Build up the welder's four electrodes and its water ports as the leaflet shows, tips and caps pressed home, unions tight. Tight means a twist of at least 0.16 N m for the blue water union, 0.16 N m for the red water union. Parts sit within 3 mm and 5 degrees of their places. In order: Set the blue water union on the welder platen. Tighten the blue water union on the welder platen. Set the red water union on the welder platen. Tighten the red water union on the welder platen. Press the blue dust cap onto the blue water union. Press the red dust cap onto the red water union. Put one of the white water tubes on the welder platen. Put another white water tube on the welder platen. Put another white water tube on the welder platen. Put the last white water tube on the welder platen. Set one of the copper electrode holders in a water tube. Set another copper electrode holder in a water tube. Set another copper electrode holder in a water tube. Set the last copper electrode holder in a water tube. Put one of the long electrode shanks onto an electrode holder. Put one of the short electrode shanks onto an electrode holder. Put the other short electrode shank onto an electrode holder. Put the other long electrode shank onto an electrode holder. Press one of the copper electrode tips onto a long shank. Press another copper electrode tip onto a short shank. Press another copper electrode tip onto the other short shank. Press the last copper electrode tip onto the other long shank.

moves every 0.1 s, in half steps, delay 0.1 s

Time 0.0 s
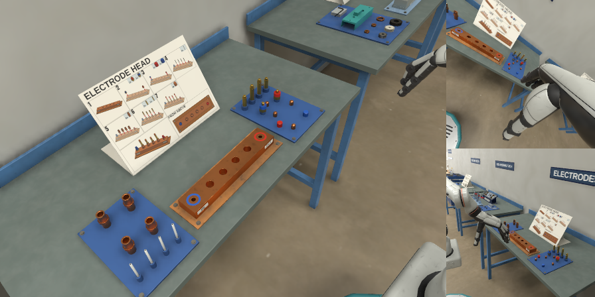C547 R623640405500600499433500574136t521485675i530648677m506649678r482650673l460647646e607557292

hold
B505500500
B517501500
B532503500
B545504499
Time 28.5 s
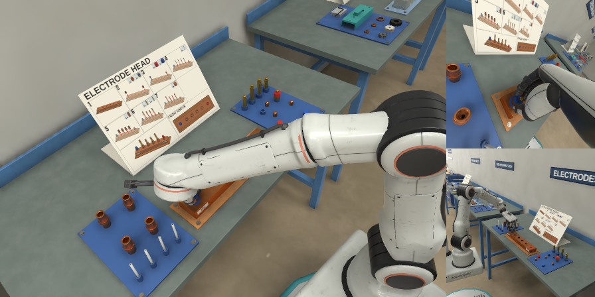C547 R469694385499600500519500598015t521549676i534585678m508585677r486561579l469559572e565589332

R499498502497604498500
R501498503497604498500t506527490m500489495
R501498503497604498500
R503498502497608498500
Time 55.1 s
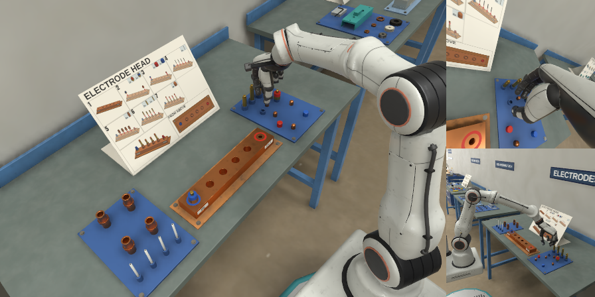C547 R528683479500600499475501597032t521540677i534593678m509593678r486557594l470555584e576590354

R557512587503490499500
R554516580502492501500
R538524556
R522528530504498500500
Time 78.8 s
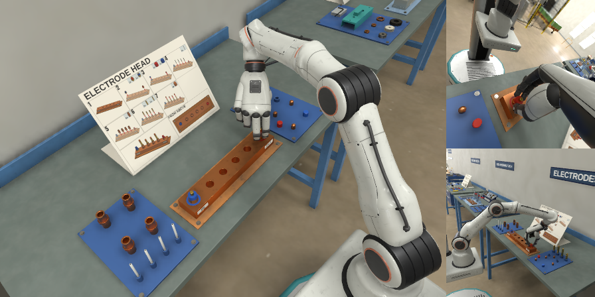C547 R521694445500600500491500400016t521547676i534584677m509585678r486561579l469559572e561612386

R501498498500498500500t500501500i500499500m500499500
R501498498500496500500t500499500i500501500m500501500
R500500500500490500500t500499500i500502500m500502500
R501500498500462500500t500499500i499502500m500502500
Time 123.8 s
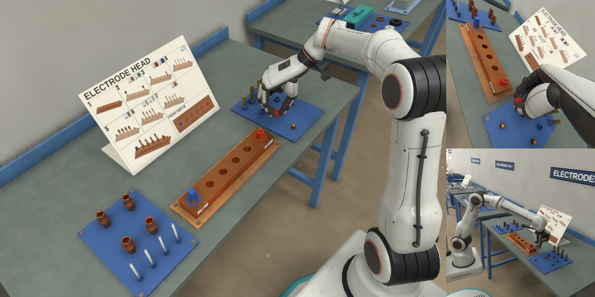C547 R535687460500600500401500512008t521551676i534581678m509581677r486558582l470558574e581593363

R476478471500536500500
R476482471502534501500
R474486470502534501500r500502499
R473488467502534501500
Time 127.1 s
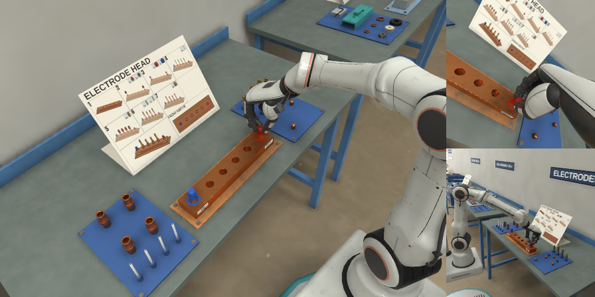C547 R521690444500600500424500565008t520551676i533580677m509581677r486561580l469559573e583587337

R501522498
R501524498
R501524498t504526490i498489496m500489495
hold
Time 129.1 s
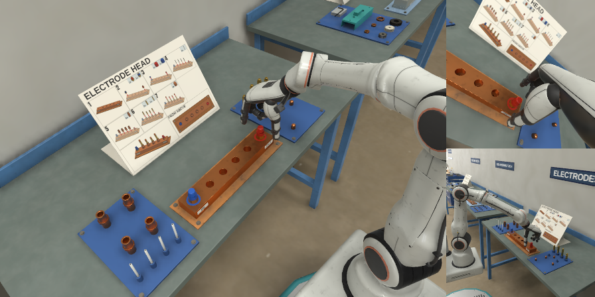C547 R522690444500600500424500565075t519503679i525637680m508561616r486558589l470556578e583587336

Rt502487497i497509497m500500493r500500503l500499503
Rr500500502l501500502
Rm500502497l501500503
hold
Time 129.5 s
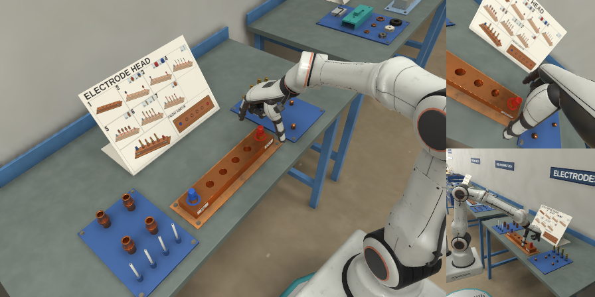C547 R522690444500600500424500565099t521485675i522648676m508562605r486557594l470555582e583587336

Rt500499500l500500502
hold
Rl500500501
hold
hold
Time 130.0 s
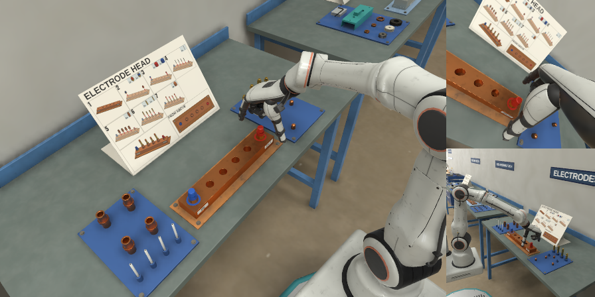C547 R522690444500600500424500565100t521484675i522648676m509562606r486557594l470555584e583587336

R491484485t500504501i500489502
R478472467t500510502i500483502
R462470444t500511501i500483501
R449476426t500513500i500487500
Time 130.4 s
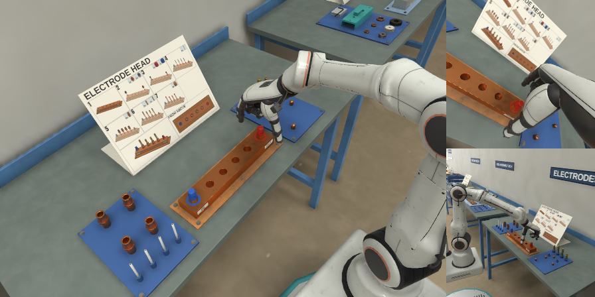C547 R518686440500600500425500566086t521491677i522635678m509562606r486557594l470555585e584586333

R442480419t500510500i500488500
R438484414t500511500i500487500
R439488415t500512500i500487499
R439490415t500511500i500488492
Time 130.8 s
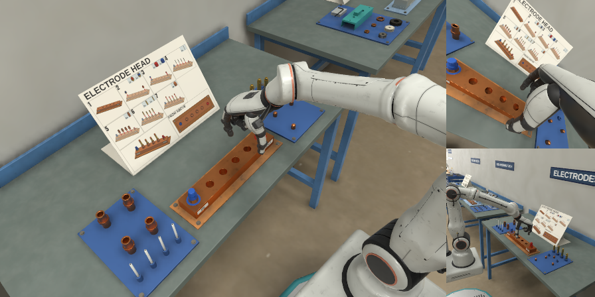C547 R506683422500600501425500566064t521505677i522618678m509562606r486557594l470555585e589586323

R439492415t500511500i500488484
R439494415t500510499i501488481
R439494415t500510494i502490487
R441496417t500510487i502490494
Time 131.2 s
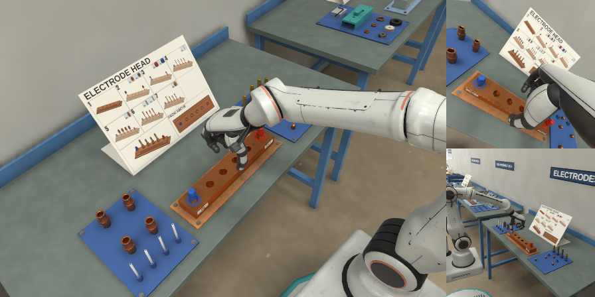C547 R492681404501600502425500566041t521519676i523601660m509562606r486557594l470555585e595587320

R439498415496500502500t501509483i501491498
R441500417t501507484i501489499
R439500415t502510490i501495500
R439500415t502511495i501495500
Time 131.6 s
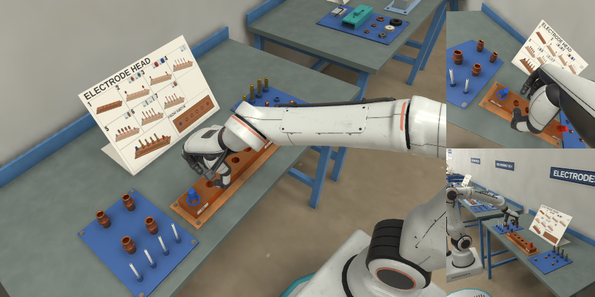C547 R479681385500600501425500566024t523531657i525589656m509562605r486557594l470555585e597587322

R441500417t501510498i500497500
R441502417i500497500
R443506420t500507500
R448508428t500499500i500498499
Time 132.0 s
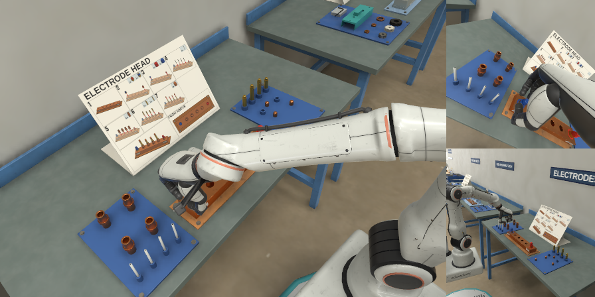C547 R466681367500600501425499566011t524542654i525586657m509562605r486557594l470555585e592587327

R465516450t500504498i501493497m500500497r500500497l500501497
R484520473t500502500i500499500m499500500r499500500l501500500
R495514490t500503500i500498500
Rt501508498i501495498m500500498r500500498l501500499
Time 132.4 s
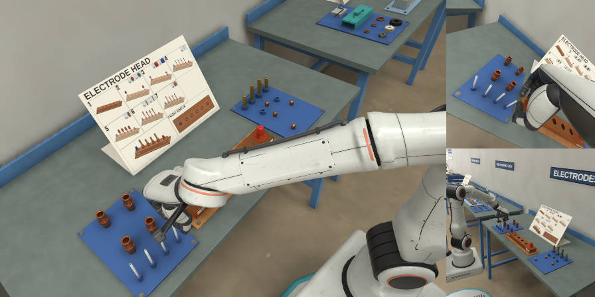C547 R459684357500600501425500566006t524545654i526583656m509562604r486557593l470556583e585586328

Rt500500501i500502500m500500501r500500501l500500501
Rt500501501i499503501
Ri499505502
hold
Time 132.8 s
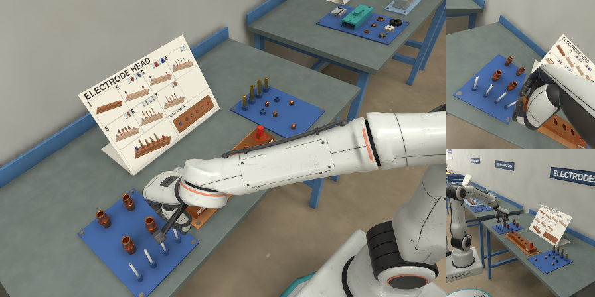C547 R459685357500600501425500566004t524548654i525584656m509562605r486557594l470555585e585586328

R502498504
R504498505
hold
hold
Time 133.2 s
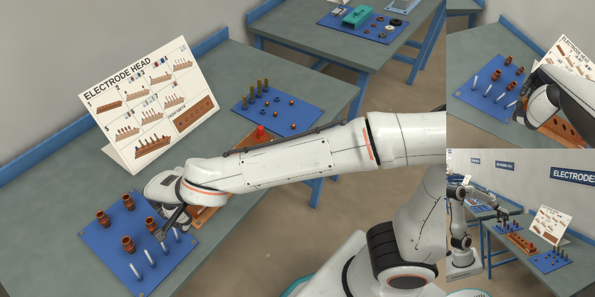C547 R460685358500600500425500566004t524548655i525585656m509562606r486557594l470555585e585586328

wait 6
R502516501
R503532502
R503540502
R502534501
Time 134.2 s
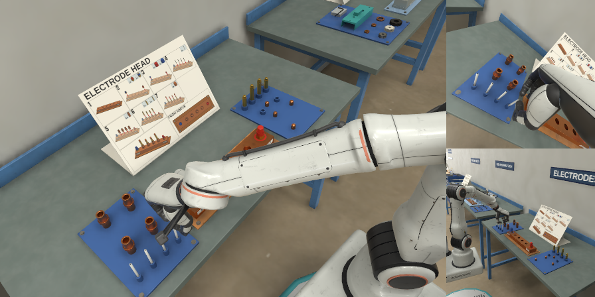C547 R460688358500600500425500566004t524548655i525585656m509562606r486557594l470555585e584586328

R503528499
R503518499
R502506501
hold
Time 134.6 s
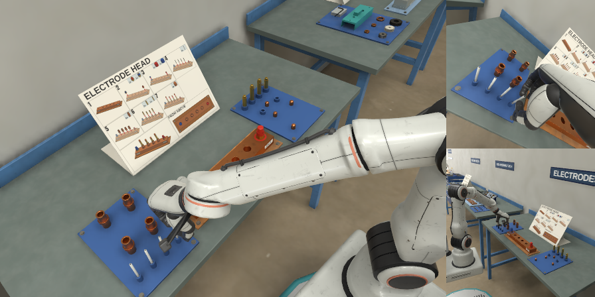C547 R460695358500600500425500566004t524548655i525585656m509562606r486557594l470555585e581586329

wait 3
Rt500506500i501495500
hold
Rt500506500i501495500
Rt500503500i500495500
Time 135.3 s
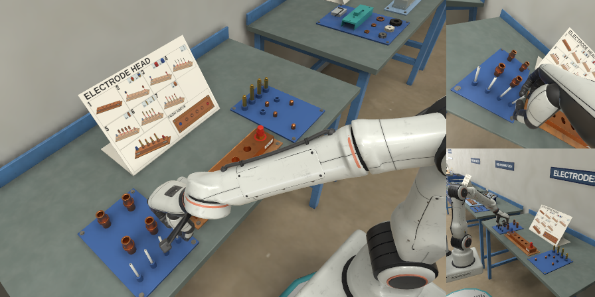C547 R460695358500600500425500566000t524552655i526582657m509562606r486557594l470555585e581586329

Rt500503500i500495500
Rt500498500i499500500
Rt500501498i500499498m500500499r500500498l501500498
Ri500498498m500500496r500500496l501500496
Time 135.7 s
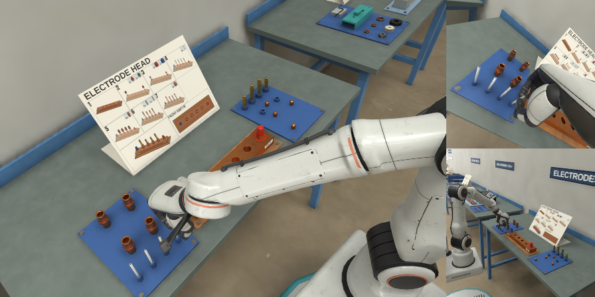C547 R460695358500600500425500566000t524554655i526579657m509561605r486557594l470555585e581586329

R503490499t500503499m500499495r500500496
R503472499m500500495r500500496l501501496
R503458502m500500495r500500496l501501496
R506454509m500500496r500500496
